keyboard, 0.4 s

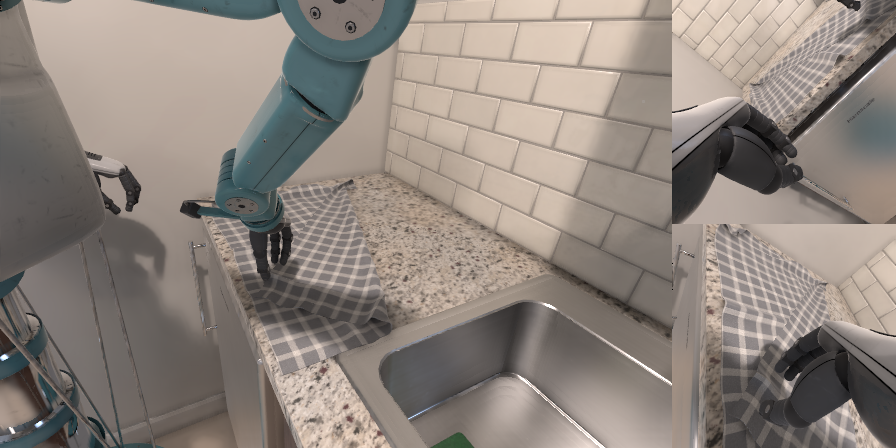R -97 363 538, 0 100 0, 25 0 97, 37, tips 15 21 124, 21 73 126, 4 73 125. L -453 348 722, 16 98 7, -90 18 -41, 10, tips 15 -34 124, 21 -59 125, 4 -60 125. Camera 1324, 2 46 89, 100 -5 0

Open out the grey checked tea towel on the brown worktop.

R> a6 f11 s4
